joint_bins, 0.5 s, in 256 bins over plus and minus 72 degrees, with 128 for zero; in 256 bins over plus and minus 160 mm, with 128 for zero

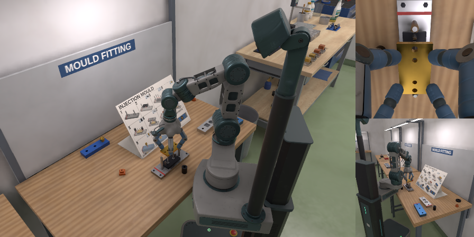R joints 91 -100 -10 134 0 56 87, 301 -129 973, 1 0 -100, 19 -98 0, 59, tips 0 -39 157, 39 0 157, 0 39 157, -39 0 157. Torso joints 588. Base. Camera 134 794 1819, 11 -80 -59, -99 -14 -1

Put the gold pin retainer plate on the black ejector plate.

128 128 129 130 128 125 128 71 128 128 128 128 128 128 128 128 128 128 128 128 128 128 128 128
